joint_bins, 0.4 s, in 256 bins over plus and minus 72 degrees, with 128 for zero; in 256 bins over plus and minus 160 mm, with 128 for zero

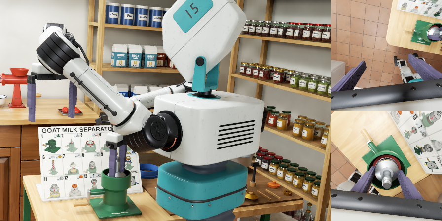R joints 98 9 -106 83 -80 77 46, 466 3 947, 0 0 -100, 44 -90 0, 67. L joints -25 135 42 93 -49 94 -149, 425 310 1208, 0 0 -100, 0 -100 0, 128. Torso joints 407. Base. Camera -799 1010 1530, 70 -69 -20, -69 -72 8

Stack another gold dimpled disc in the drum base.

128 128 128 128 128 128 128 163 128 128 128 128 128 128 128 255 128 128 128 128
